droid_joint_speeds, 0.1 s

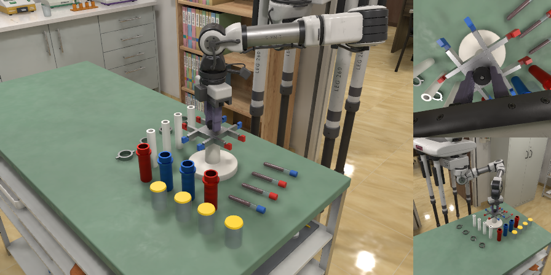R joints -60 106 88 118 75 85 -30, 665 0 138, 0 0 -100, 45 89 0, 29. Torso joints 688. Base. Camera 1400 506 608, -71 -50 -50, -58 81 0

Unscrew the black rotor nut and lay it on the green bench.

[-0.01, 0.22, 0.10, 0.00, -0.16, -0.19, -1.89, 0.77, 0.000, 0.000, 0.000, 0.00]
